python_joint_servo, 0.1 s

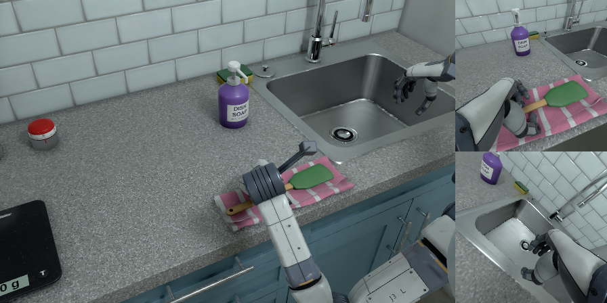R joints 102 42 -74 122 -109 91 -112, 427 -71 87, 8 2 -100, 98 18 8, 40, tips 15 19 124, 21 74 126, 4 74 125, -12 75 122, -28 77 109. L joints 5 50 36 110 82 -96 16, 383 331 5, 0 -50 -87, -100 0 0, 21, tips 17 -22 106, 17 -71 108, 6 -44 74, -10 -40 66, -21 -39 59. Torso joints 460. Camera -153 733 659, 69 -36 -63, -46 -89 1
right.servo_j([1.772, 0.740, -1.287, 2.132, -1.900, 1.585, -1.960])
right.gripper.move(0.040)
right.move_thumb(0.015, 0.019, 0.124)
right.move_index(0.021, 0.074, 0.126)
right.move_middle(0.004, 0.074, 0.125)
right.move_ring(-0.012, 0.075, 0.122)
right.move_little(-0.028, 0.077, 0.109)
left.servo_j([0.089, 0.877, 0.635, 1.924, 1.428, -1.679, 0.286])
left.gripper.move(0.021)
left.move_thumb(0.017, -0.022, 0.106)
left.move_index(0.017, -0.071, 0.108)
left.move_middle(0.006, -0.044, 0.074)
left.move_ring(-0.010, -0.040, 0.066)
left.move_little(-0.021, -0.039, 0.059)
torso.move(0.460)

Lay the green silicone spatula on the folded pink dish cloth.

right.gripper.move(0.041)
right.move_thumb(0.015, 0.019, 0.125)
right.move_middle(0.004, 0.075, 0.125)
right.move_little(-0.028, 0.076, 0.109)
left.servo_j([0.095, 0.883, 0.634, 1.924, 1.432, -1.682, 0.291])
left.move_thumb(0.016, -0.022, 0.106)
left.move_index(0.016, -0.072, 0.108)
left.move_middle(0.006, -0.044, 0.073)
left.move_ring(-0.010, -0.041, 0.065)
